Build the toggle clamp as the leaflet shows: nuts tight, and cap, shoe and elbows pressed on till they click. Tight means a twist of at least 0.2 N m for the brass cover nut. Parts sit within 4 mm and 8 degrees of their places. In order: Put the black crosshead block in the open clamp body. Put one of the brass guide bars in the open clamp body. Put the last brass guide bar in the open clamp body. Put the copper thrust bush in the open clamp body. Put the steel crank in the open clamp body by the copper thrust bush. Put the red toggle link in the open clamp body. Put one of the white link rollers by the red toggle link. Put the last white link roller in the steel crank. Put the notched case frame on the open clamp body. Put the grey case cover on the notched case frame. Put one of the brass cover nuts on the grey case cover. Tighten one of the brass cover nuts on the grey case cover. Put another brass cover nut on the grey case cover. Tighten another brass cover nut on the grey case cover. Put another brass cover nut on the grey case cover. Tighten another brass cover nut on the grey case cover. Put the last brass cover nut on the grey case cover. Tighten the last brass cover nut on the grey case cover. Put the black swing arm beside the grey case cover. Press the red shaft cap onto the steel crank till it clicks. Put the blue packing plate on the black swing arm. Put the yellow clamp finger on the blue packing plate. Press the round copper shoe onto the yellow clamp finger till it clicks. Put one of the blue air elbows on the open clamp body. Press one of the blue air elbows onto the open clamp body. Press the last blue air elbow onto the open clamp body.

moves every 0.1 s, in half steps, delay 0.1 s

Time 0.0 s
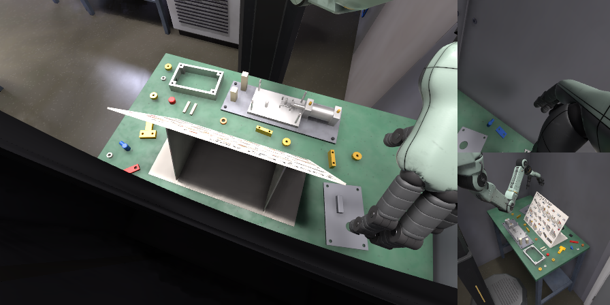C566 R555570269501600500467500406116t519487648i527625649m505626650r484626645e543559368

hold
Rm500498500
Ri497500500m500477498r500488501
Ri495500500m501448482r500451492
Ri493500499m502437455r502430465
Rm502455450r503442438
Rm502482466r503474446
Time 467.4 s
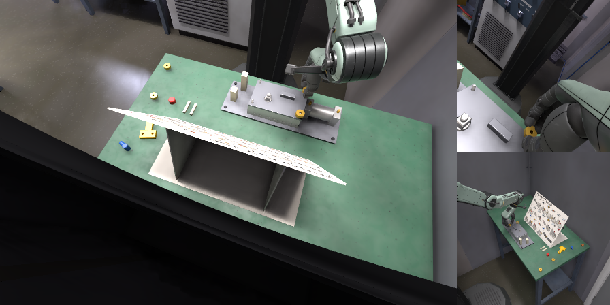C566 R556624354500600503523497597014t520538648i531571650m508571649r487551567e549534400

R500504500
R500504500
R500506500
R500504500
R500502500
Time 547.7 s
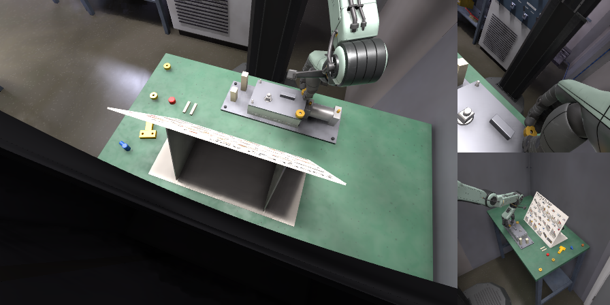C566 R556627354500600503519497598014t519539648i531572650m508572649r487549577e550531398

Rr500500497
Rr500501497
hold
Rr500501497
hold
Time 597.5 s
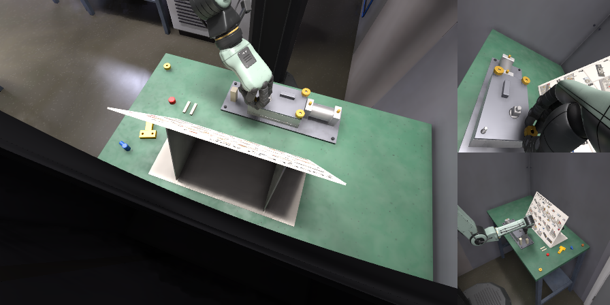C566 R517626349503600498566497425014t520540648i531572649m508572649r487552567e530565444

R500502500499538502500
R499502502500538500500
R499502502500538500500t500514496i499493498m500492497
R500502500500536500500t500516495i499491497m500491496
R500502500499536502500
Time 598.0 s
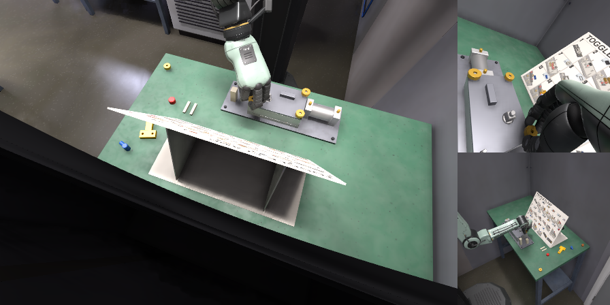C566 R517626349502600498534497406014t520539648i531572649m508572649r487552567e536568454

R499502502499538502500t501517494
R500502500500538500500
R500502500500538500500
R500500500500536500500
R502502501500536500500
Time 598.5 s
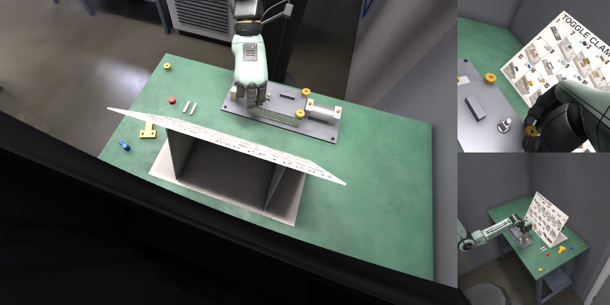C566 R518626349501600497502497400014t520539648i532572649m508572649r487552567e540569461

R500502500499538502500
R500500500500538503500
R502500501502536501500
R500502500500536500500
R500502500500538500500
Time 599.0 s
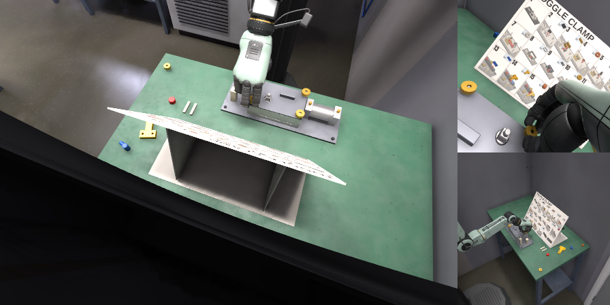C566 R518626349499600497467497406014t520540648i532572649m508572649r487552567e542570464

R500500500500538500500
R500500500500536500500
R500502500500536500500
R500500500502536501500
R500500500502538501500
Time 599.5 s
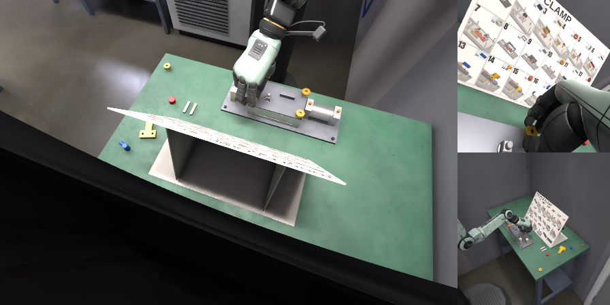C566 R518626348498600497433496426014t520539648i532572649m508572649r487552567e543570462

R500502500501538498500
R500500500501536498500
R500500500500536500500
R500500500502538501500t501515496m500492498
R500500500502538501500t501517495i497491497m500491497
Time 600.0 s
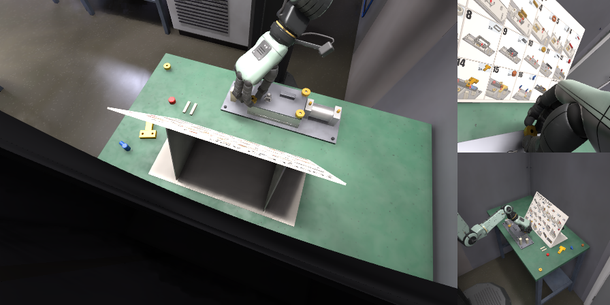C566 R519626348497600497411496454014t520539648i532572649m508572649r487552567e544569454

R500500500500536500500
R500502500501536498500
R500502500503536500500t501515496i498492498m500493497
R500500500502536501500t500513496i499493498m500494497
R500502500500538500500t500511497i499494498m500494498
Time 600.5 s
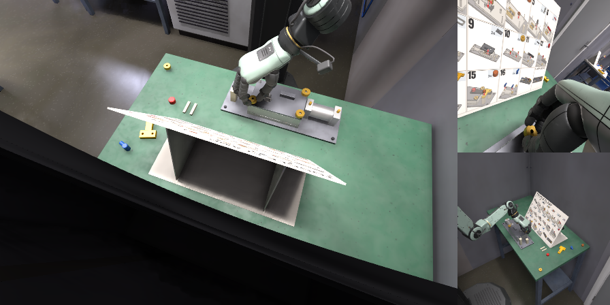C566 R518626347497600499401496489014t520539648i531572650m508572650r487552567e545566443

R500502500501538498500
R500500500501536498500t501513496i498494498
R500502500500536500500t501515496i498492498m499492497
R500502500502536501500t501512496i498494498m500494497
R500502500503536500500t501512497
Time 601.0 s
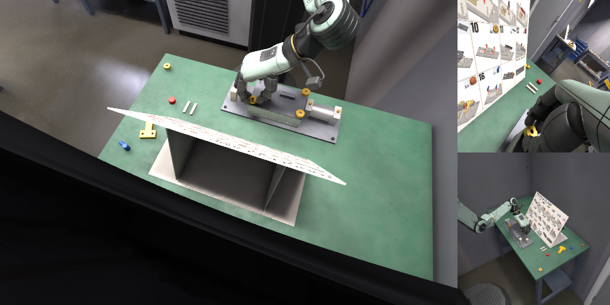C566 R518626347496600500403496525014t519539648i531572650m508572650r487552567e546561431

R497502500501538498500
R497500500500538500500t500513496i499493498
R500500500500534500500t501516495i499492498m499493498
R500500500501520498500t501518494m499492497
R500500500501506498500i498491497
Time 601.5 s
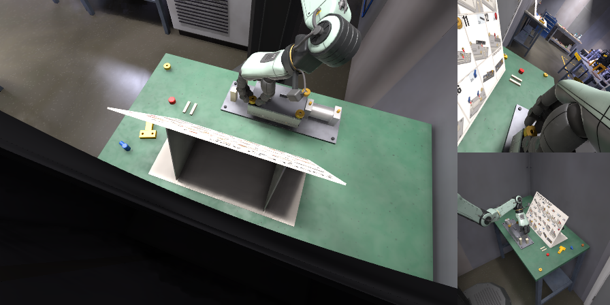C566 R518626347496600501416496554014t519539648i531572650m508572649r487552567e545555419

Rt501512497i498494498m500494498
Rt501514496i498493498
R499502502500502500500t501517495i498492497m500492497
R500502500500516500500t502518494i498491497
R500502500500530500500
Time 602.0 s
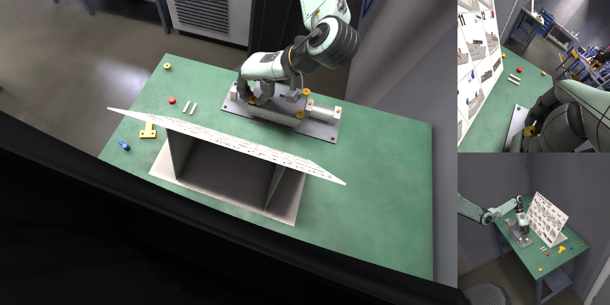C566 R518626347497600502419496558014t519539648i531572650m508571650r487552567e545554417

R500502500500536500500
R500500500500538500500t501516495i498492497m500493497
R500500500500538500500t502518494i498491497m500492496
R499500502501538498500t501515495i498492497m500493497
R499500502501536498500t501512497i499494498m500495498
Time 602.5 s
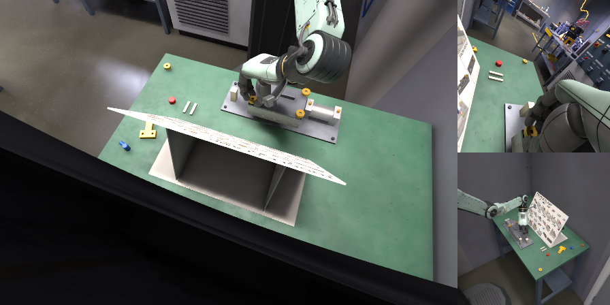C566 R517626347497600502441496580014t519539648i531572650m508571650r487552567e543546406

R500500500500536500500t501513496m500495498
R500500500500538500500t501513496
R500500500500534500500
R499500502500520497500
hold
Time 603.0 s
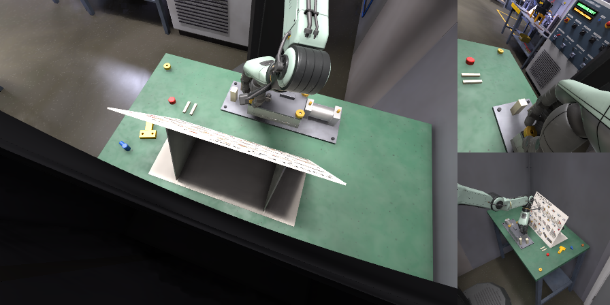C566 R517626347498600503474496596014t519538648i531572649m508572650r487552567e538534395

R500500500500502500500
Rt501516496i498493498m500493498
Rt502518494i498492497m500492497
Rt501511497i499495498m500495498
Rt500503499i500498499m500498499
Rt500499500i500501500m500500499
Rm500501500
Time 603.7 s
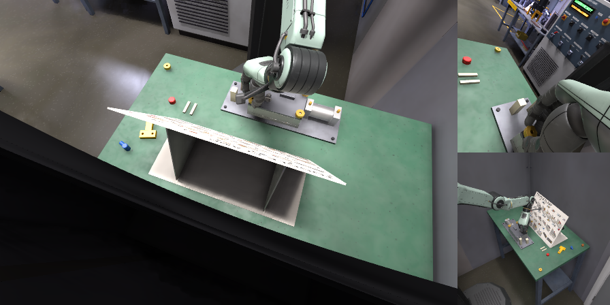C566 R517626347498600503476496597016t519537648i531572649m508572650r487552567e537533394

Rt500499500i500501500m500501500
Ri500501500m500501500
Rt500498500i500502500m500502500
Rt500498500i500502500m500503500
hold
R500500500i500502500m500502500r500499503
Rt501501500m500502500r500498506
Rt501500500r500499506
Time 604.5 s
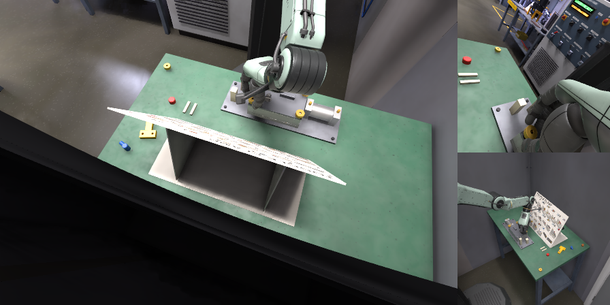C566 R517626347498600503475496597023t519534648i531576649m508576650r487552568e537533394

Rr500499507
R500500500500496500500r500499506
R500496500500484500500r500498505
R500494500500470500500r500499503
R502492501500464500500
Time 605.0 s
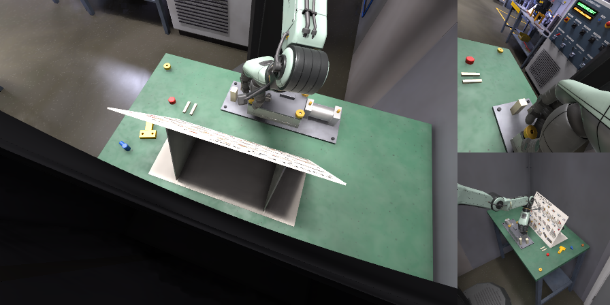C566 R517626347498600503473496596024t520535648i531577650m508578650r487549578e538536396

R502492501500462500500
R502496501499462502500
R499500502499462502500
R499502502500462500500
R500500500500464500500
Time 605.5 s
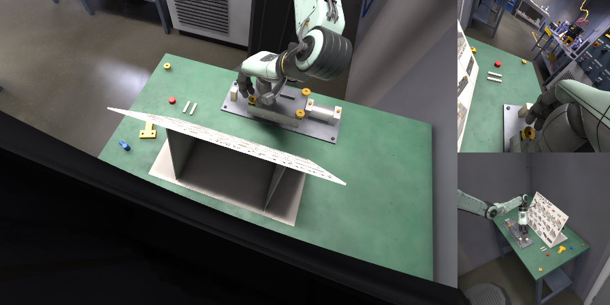C566 R517625347498600502438497579024t520535648i531577650m508578650r487548580e543547408

R500500500499464502500
R502500501499464502500
R502502501500464500500
R500502500500462500500
R500500500499462502500
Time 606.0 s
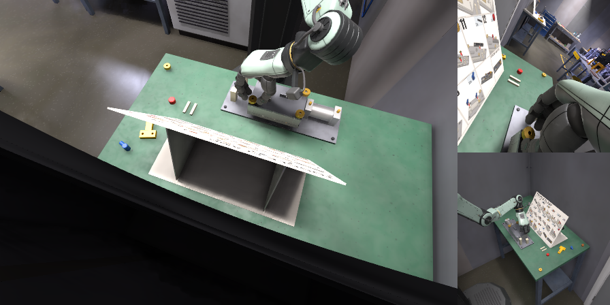C566 R518625347497600502415497552024t520535648i531577650m508578650r487548580e545555419

R500500503499464502500
R500500503500464500500
R500500500500464500500
R500502500497464500500
R500502500497462500500
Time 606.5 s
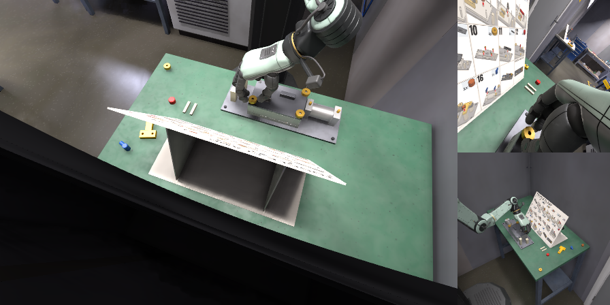C566 R518625347497600501402497518024t520535648i531577650m508578650r487548580e546561431

R500500503500462500500
R499500502500464500500
R499500502500464500500
R499500502498464499500
R500500500497464500500
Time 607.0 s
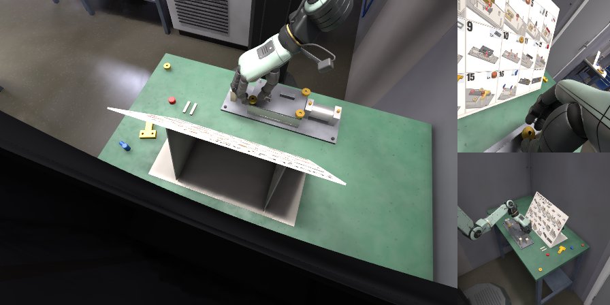C566 R518625347497600500401497486024t520535648i531577650m508578650r487548580e545566444

R502500501499464502500
R500500503500464500500
R499500502498462499500
R499500502498462499500
R499502502500464500500
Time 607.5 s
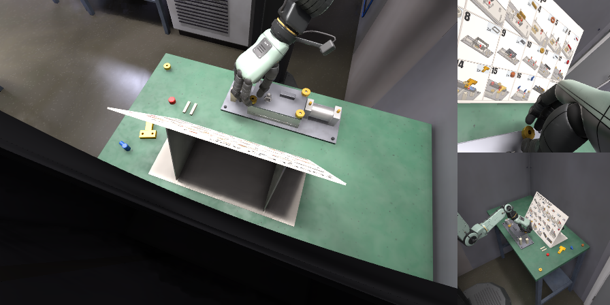C566 R518625348497600499412497452024t520535648i531577650m508578650r487548580e544569454

R500500500500464500500
R500500500498464499500
R500500500498464499500
R499500502498464499500
R497500500498464499500
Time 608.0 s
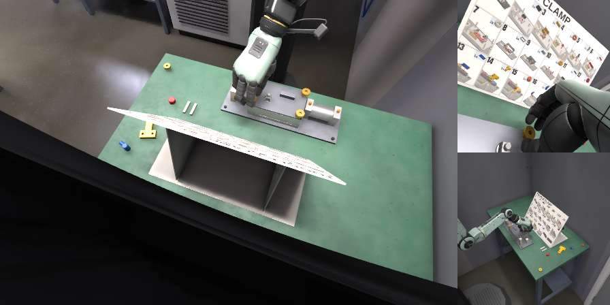C566 R519625348499600498438497422024t520535648i531577650m508578650r487548580e543570461

R497500500500462500500
R499500502500462500500
R499500502500464500500
R500500500500464500500
R500500500498464499500
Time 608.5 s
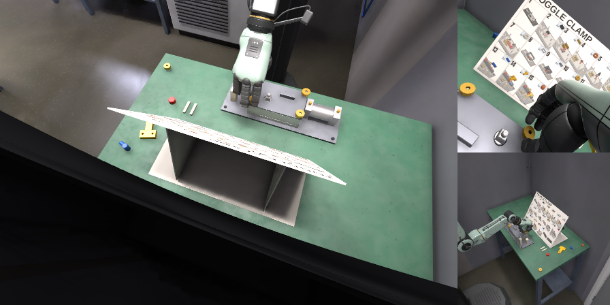C566 R518625349500600497467497406024t520535648i531577650m508578650r487548580e542570464

R499500502498464499500
R497500500500462500500
R498500499500462500500
R498500499500464500500
R498500499500464500500
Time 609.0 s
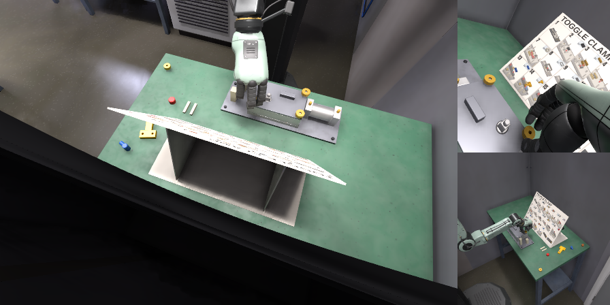C566 R518625349501600497506497400024t520535648i531577650m508578650r487548580e540569461

R498500499501462498500
R500498500501462498500
R500500500500464500500
R498500499500464500500
R498500499501464498500
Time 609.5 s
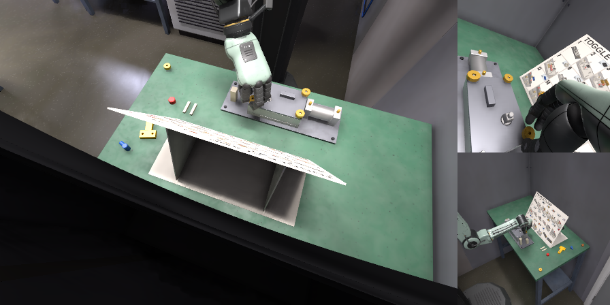C566 R517625349502600497541496409024t520535648i531577650m508578650r487548580e535568454

R500500500501464498500
R499500502500464500500
R498500499500462500500
R498500499503462500500
R498500499502464501500
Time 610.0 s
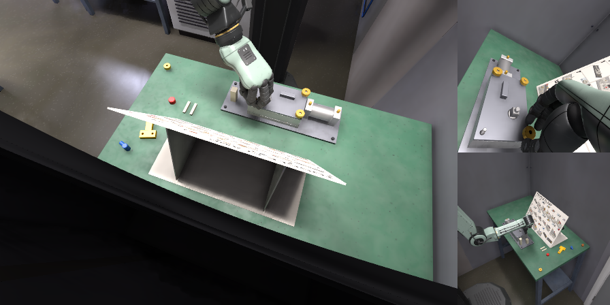C566 R517625349503600497570496429024t520535648i531577650m508578650r487548580e529565444

R500500500500464500500
R500498500501464498500
R500498500501464498500
R501500498500464500500
R501500498502464501500
